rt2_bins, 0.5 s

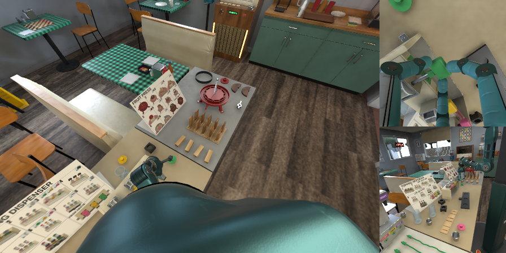R 374 28 151, -1 -1 -100, -89 45 0, 32, tips 0 -29 152, 14 8 148, -24 14 152. Base. Head -25 55. Camera 95 -30 923, 52 -24 -82, -42 -91 0

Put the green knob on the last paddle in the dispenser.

0 137 134 128 128 128 128 226 128 128 128 128 128 128 128 128 128 128 128 128 128 128
